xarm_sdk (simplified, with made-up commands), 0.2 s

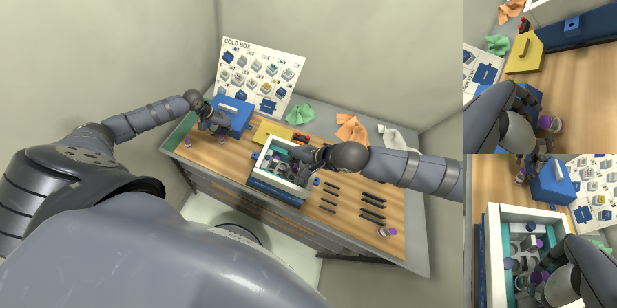R 430 -60 149, -8 -12 -99, 61 78 -14, 8, tips 15 29 124, 15 60 126, 7 45 63, -10 43 56, -22 41 51. L 487 276 80, -6 8 -99, -61 78 10, 27, tips 15 -18 124, 15 -76 125, 7 -43 74, -10 -40 66, -21 -39 60. Base. Camera 110 30 685, 44 23 -87, 45 -89 0
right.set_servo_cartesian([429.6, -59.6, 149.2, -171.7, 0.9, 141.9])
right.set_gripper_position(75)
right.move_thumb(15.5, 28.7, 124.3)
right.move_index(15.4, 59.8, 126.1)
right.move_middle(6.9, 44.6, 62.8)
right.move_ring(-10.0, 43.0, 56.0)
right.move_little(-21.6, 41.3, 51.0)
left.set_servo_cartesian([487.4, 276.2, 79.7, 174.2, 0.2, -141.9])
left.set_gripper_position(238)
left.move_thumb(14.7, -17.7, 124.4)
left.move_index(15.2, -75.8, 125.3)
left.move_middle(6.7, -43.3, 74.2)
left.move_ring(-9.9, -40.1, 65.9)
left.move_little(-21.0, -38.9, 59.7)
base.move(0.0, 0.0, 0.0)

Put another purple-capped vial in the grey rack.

right.set_servo_cartesian([429.3, -58.6, 126.1, -171.8, 0.9, 141.8])
right.set_gripper_position(0)
right.move_thumb(17.6, 43.9, 120.3)
right.move_index(17.8, 44.1, 120.7)
right.move_middle(6.9, 44.6, 62.7)
right.move_ring(-10.2, 43.3, 55.8)
right.move_little(-20.9, 40.4, 51.7)
left.set_servo_cartesian([486.7, 275.8, 75.6, 174.2, 0.1, -141.9])
left.set_gripper_position(236)
left.move_thumb(14.8, -18.0, 124.4)
left.move_index(15.2, -76.4, 125.3)
left.move_middle(6.6, -43.3, 74.3)
left.move_ring(-9.9, -40.4, 65.2)
left.move_little(-21.6, -39.2, 58.9)
base.move(0.1, 0.0, 0.0)
